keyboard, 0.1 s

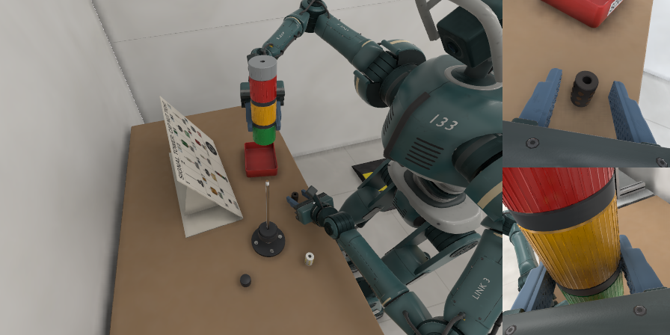R 9 400 517, 1 30 -96, -100 -1 -2, 57. L 114 718 534, -40 45 80, 89 0 45, 48. Base. Camera 757, -4 73 68, 100 5 0

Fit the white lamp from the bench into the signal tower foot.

R> x8 L> d3 r10 s16 k1
